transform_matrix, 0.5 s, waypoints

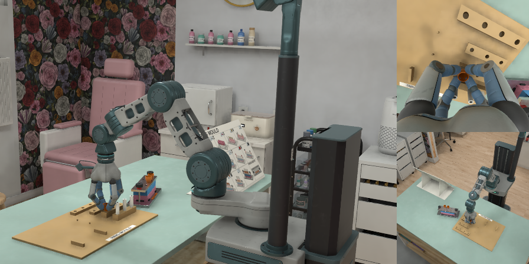R 621 74 904, 0 0 -100, -34 -94 0, 20, tips 0 -19 156, 20 0 157, 0 20 156, -19 0 157. Base. Camera -502 1385 1522, 49 -85 -20, -86 -50 3
matrix: 0.939 -0.343 0.000 0.621 -0.343 -0.939 -0.004 0.074 0.001 0.004 -1.000 0.904; gripper: 0.020; thumb: 0.000 -0.019 0.156; index: 0.020 0.000 0.157; middle: 0.000 0.020 0.156; ring: -0.019 0.000 0.157
base: 0.000 0.000 0.000

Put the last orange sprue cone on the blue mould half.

matrix: 0.939 -0.343 0.000 0.619 -0.343 -0.939 -0.004 0.059 0.001 0.004 -1.000 0.988; gripper: 0.005; thumb: 0.000 -0.011 0.152; index: 0.006 0.000 0.150; middle: 0.000 0.007 0.150; ring: -0.005 0.000 0.150
